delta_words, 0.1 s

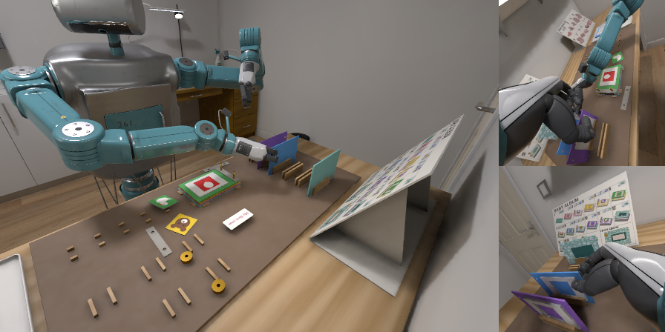R 83 334 643, 63 45 63, 71 0 -71, 6, tips 15 36 124, 21 56 126, 4 58 125. L -7 220 759, 0 100 0, -3 0 100, 16, tips 17 -25 106, 17 -69 107, 6 -44 74. Base. Camera 1230, 2 52 86, 100 -4 0

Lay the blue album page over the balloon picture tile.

R right 0 close 6t500504500i500494500m500496500 L close 1t500500500i500500500m500500500 B500500500
